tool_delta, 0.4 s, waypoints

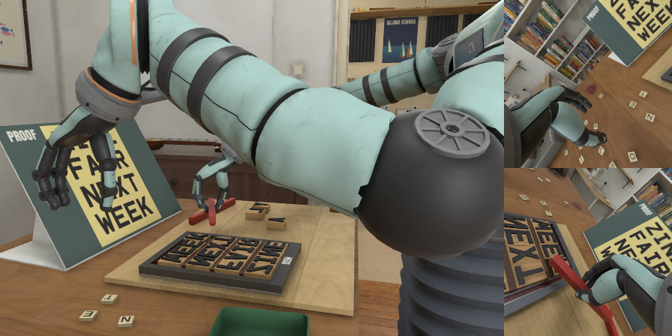R -88 226 807, 1 100 -1, -99 1 -16, 9, tips 13 28 104, 18 50 105, 3 50 105. L -195 112 430, 0 100 0, 96 0 -29, 48, tips 13 -9 105, 18 -70 105, 4 -70 105. Base. Camera 313, 0 17 99, 100 0 0

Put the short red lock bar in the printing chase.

R555560498499499529491t501512496i500494498m500496499 L500500500500500500501t500500500i500501500m500500500 B500500500
